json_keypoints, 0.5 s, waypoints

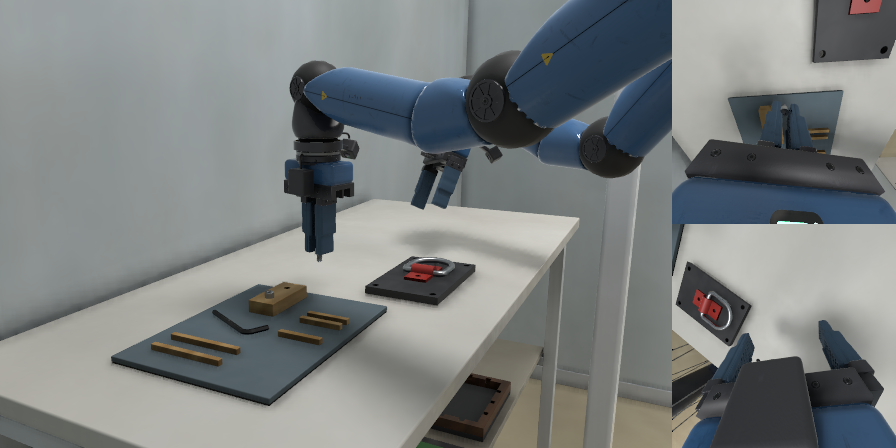R 585 -393 934, 21 42 -89, 63 -75 -20, 94. L 645 -42 926, 0 0 -100, -95 30 0, 12. Camera 240 760 1159, 42 -88 -22, -91 -43 0
{"right": {"points": [559.9, -442.4, 1039.9, 548.7, -349.9, 945.2, 620.6, -435.2, 921.9]}, "left": {"points": [644.7, -41.9, 1045.8, 629.4, -37.0, 925.8, 659.9, -46.5, 925.8]}}

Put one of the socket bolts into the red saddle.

{"right": {"points": [560.0, -442.2, 1040.0, 548.7, -349.7, 945.3, 620.6, -435.1, 922.0]}, "left": {"points": [565.3, -149.5, 1044.7, 554.9, -152.5, 924.8, 574.6, -147.1, 924.7]}}
